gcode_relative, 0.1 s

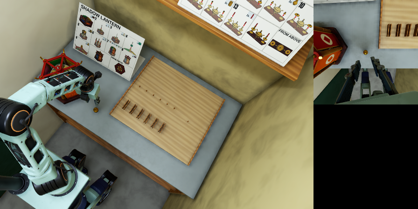R 409 119 166, -1 0 -100, 26 -97 -1, 40. Base. Camera 156 -275 1321, 34 9 -93, 53 -84 12

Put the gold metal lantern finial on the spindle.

G91 G1 X0.1 Y-0.1 Z-18.4
